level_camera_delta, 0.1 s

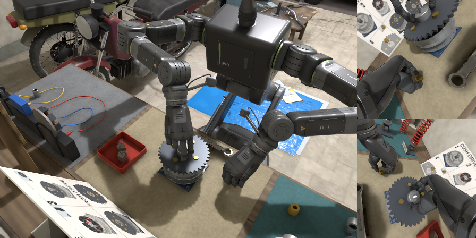R 16 600 484, -1 100 0, 14 0 -99, 39, tips 16 20 124, 24 75 125, 7 75 125, -10 43 56, -22 42 51. L 167 695 438, 0 100 0, 85 0 53, 9, tips 15 -29 124, 15 -63 125, 6 -44 74, -10 -40 66, -21 -39 59. Base. Camera 713, 0 70 71, 100 0 0

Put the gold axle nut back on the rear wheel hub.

R501479500500500500516t500489500i500509500m500509500r500500503l500500503 L500500500500500500491t500495500i500502500m500500500r500500500l500500500 B500500500
